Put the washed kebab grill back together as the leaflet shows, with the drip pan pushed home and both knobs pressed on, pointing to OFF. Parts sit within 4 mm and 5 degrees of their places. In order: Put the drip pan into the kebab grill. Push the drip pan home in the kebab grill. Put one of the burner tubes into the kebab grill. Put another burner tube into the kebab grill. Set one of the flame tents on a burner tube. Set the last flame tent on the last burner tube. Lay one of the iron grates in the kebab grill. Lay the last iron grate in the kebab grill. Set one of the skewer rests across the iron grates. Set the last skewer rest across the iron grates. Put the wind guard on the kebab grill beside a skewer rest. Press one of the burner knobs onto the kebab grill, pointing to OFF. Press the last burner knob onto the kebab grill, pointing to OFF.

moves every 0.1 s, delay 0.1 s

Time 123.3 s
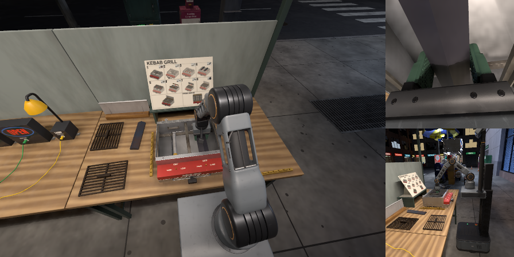C550 R515680376501600500401501486056e527567321 E492550

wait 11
R499500500
hold
R499501500
hold
R500501500
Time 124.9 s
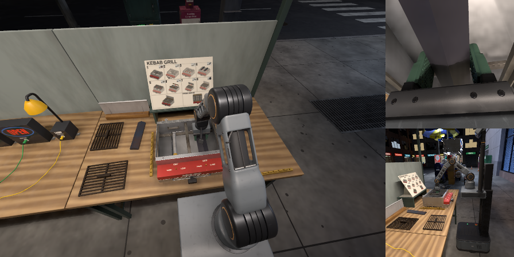C550 R515680376501600500401501486056e527567321 E492550

R500501500
R500501500
R500501500
R500502499
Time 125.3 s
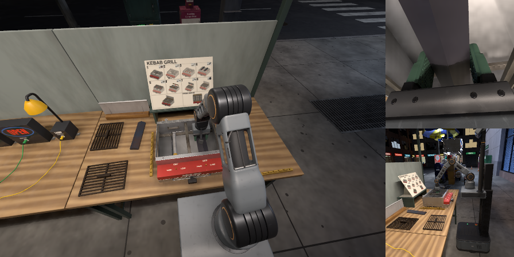C550 R515681376501600500401501486056e527567322 E492550

hold
R501502499
R501503500
R500499500
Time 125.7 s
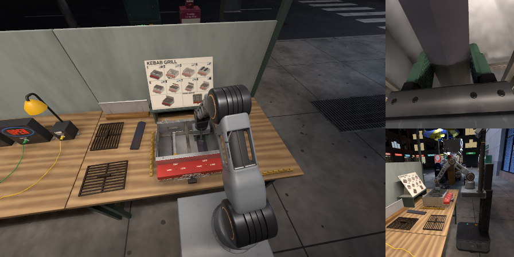C550 R515681376500600500401500486056e527568322 E492550

hold
hold
hold
hold
hold
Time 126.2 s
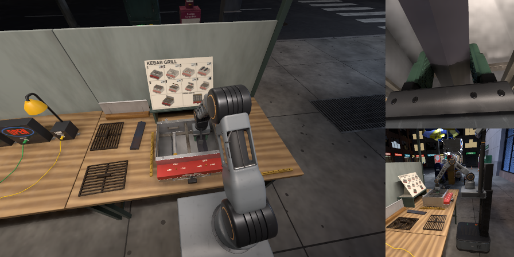C550 R515681376501600500401501486056e527567322 E492550

R501500500500500500516
hold
hold
hold
hold
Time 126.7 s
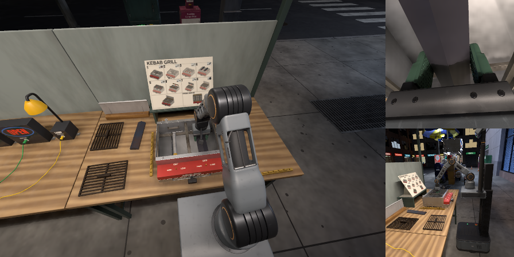C550 R515681376501600500401501486062e527567322 E492550

hold
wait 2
R500497500
R500492500
R500485500
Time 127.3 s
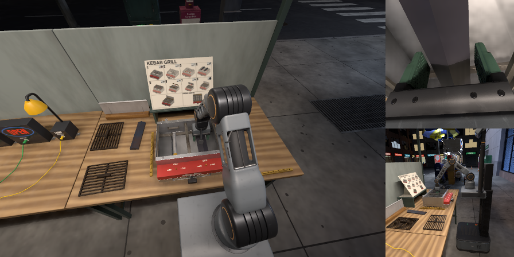C550 R515681376501600500401501486072e527567322 E492550

R500479499
R500473499500501500500
R500469497
R498468494500502500500
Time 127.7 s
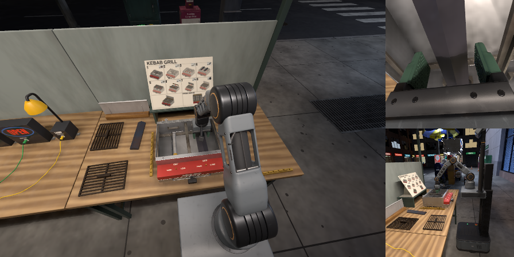C550 R515674376501600500401501486072e528563317 E492550

R497469492499503500500
R496472491499504501500
R496477491500504501500
R497484493500503500500
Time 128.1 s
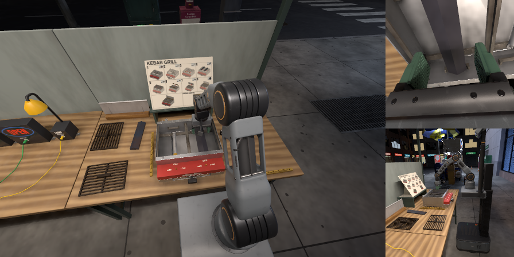C550 R514659373500600500400500490072e529555309 E492550

R498490496
hold
R500499499
hold
